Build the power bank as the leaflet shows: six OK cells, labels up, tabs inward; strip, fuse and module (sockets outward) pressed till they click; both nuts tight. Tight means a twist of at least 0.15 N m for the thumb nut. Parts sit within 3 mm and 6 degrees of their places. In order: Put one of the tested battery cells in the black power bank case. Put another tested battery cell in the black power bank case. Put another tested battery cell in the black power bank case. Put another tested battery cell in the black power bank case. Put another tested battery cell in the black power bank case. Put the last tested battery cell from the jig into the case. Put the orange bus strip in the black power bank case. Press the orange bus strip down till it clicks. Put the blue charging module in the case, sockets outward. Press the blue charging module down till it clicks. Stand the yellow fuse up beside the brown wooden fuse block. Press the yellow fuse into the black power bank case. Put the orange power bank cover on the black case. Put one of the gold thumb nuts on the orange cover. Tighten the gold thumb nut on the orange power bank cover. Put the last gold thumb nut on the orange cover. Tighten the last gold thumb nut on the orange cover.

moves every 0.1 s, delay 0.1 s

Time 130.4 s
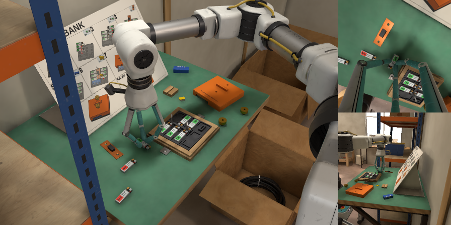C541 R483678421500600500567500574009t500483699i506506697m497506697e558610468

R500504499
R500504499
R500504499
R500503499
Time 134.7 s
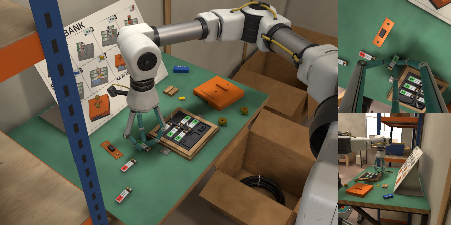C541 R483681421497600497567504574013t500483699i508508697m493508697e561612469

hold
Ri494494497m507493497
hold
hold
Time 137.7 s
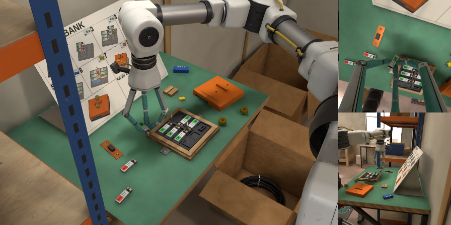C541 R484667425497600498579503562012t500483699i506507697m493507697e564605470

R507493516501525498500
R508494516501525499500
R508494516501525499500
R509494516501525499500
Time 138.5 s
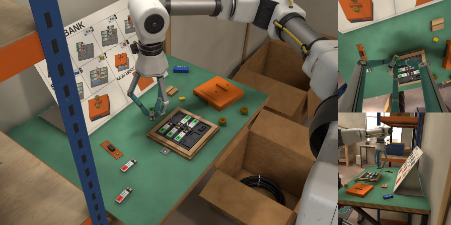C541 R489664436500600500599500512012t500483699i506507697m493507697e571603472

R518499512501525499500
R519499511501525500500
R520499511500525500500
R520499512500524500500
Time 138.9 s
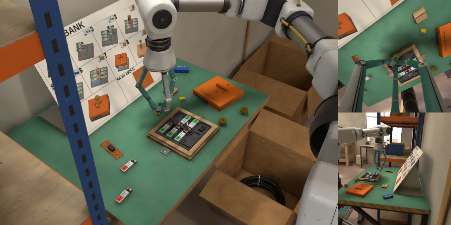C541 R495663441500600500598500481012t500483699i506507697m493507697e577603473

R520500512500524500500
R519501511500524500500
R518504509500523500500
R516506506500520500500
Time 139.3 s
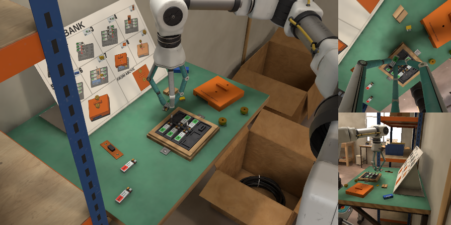C541 R501663445500600500590500456012t500483699i506507697m494507697e585603474

R514510502500514499500
R512512499
R509514496
R506514496
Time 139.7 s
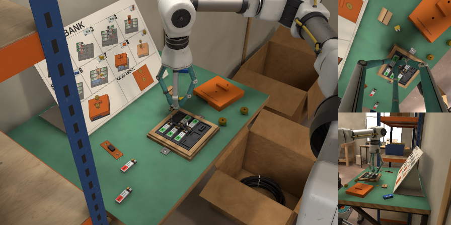C541 R506666447500600500580500440012t500483699i506507697m494507697e590604475

R503513495
R501512496
R500511497
R499509497
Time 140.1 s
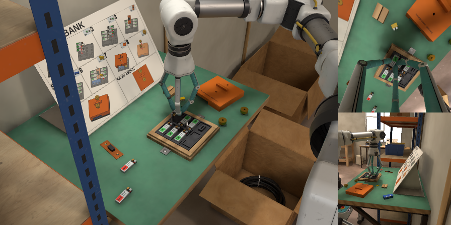C541 R508671446501600500580499440012t500483699i506507697m494507697e591606475

R499506497
R500504497
hold
hold
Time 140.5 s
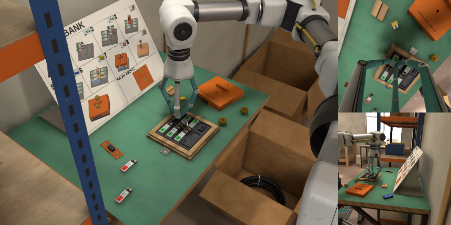C541 R507674445501600500580499440012t500483699i506507697m494507697e590607475

hold
hold
R500499499500500501500
hold
R499500498
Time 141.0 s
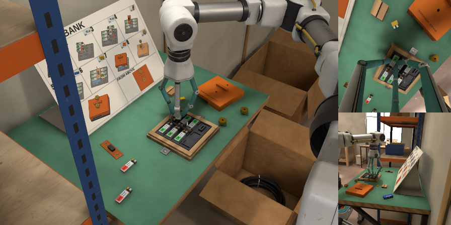C541 R507674445500600500580500440012t500483699i506507697m494507697e591607475

R499500498500499500500
R499501498
R499502498
R500502498
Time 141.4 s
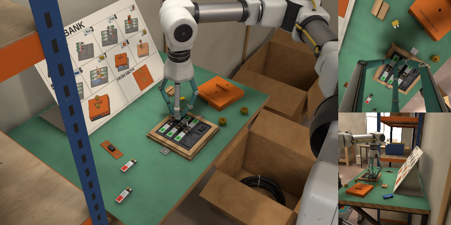C541 R507675445500600500580500440012t500483699i506507697m494507697e591608475

hold
hold
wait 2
Rt500506499i497497499m503497499
Rt500499500i500500501m500500501
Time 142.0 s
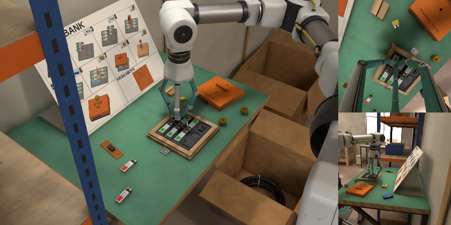C541 R507675445500600500580500440012t500483699i506507697m494507697e591608475

R500500499i501500500m499500500
R500500499t500498500i502500500m498500500
Rt500498499i502500499
Rt500499500m498500500
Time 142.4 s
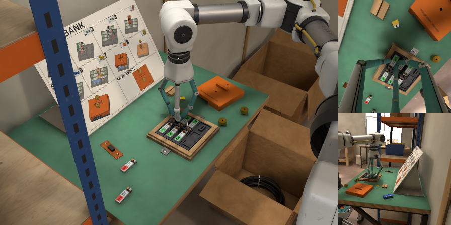C541 R507676445500600499580500440015t500481699i507509697m493509698e591608475

hold
Rt500501500i501500500
Rt500502500
hold
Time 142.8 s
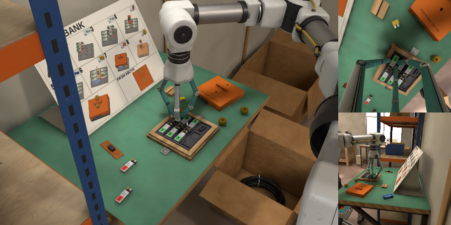C541 R507676445500600499580500440017t500480699i509509697m491509698e591608475

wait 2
R501498498
R501497498
hold
Rt500501500
hold
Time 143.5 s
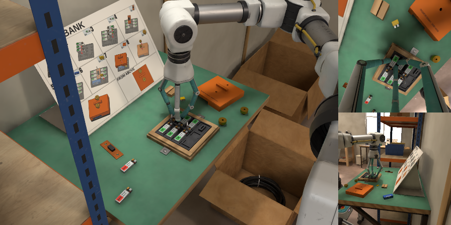C541 R507675445500600500580500440017t500481699i509509697m491509698e591608475

hold
R500497499
R500495499t500502499
R501492499
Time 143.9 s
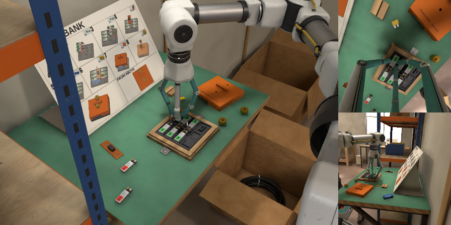C541 R507675445500600500580500440017t500481699i509509697m491509698e591608475

R501488499
R501484499t500501500
R500481500
R499481499
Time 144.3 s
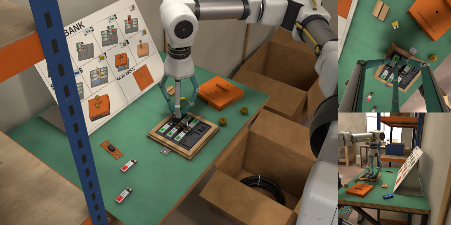C541 R507671445500600499580500440017t500482699i509509697m491509698e591607475

R497481497501499500500m500499499
R493483494501497500500e493493500
R488485491500493500500e487492499
R482488487500489500500
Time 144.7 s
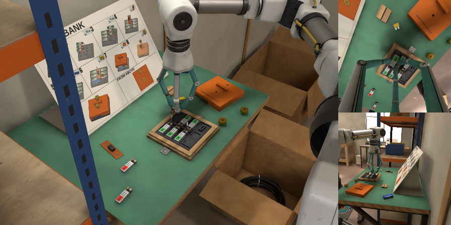C541 R506666445500600500581500442017t500482699i509509697m491509697e589605475

R477491484500486500500
R474494483500485500500
R475495484500486500500i500499500
R480496486500489500500i500499501
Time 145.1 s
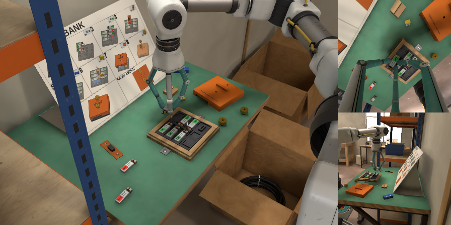C541 R499664441500600500589500454017t500482699i509509697m491509697e582603474

R486496490500492500500
R493497493m499499500
Rm499499501
hold
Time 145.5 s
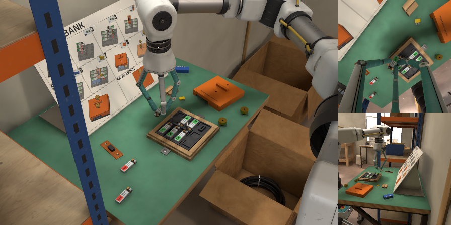C541 R494663438501600500592499462017t500482699i509509698m491509697e575603473

Ri500499499
Rm500499500
R500499499
Ri501499500m501499500
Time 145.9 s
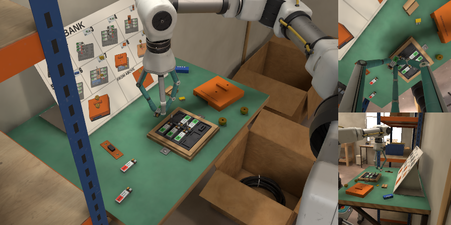C541 R494663438500600500593499462017t500481699i509509697m490509698e575603473

hold
Rm501499499e503489500
Re506478500
Re505467498
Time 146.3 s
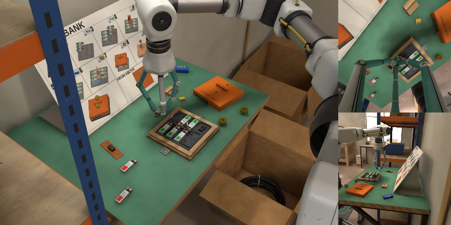C541 R494663438501600500593499462017t500481699i509509697m491509697e575602473

Re506464497
Rt500501499e506463496
hold
hold
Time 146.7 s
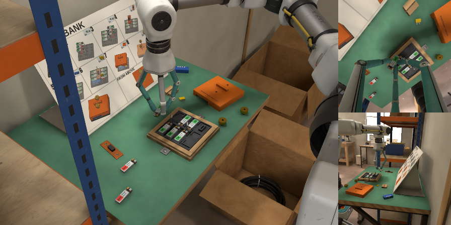C541 R494663438501600500593499462017t500481699i509509697m491509697e576591472

Re502459490
Rm499500500e502450487
Re502445484
R501498499e501457485
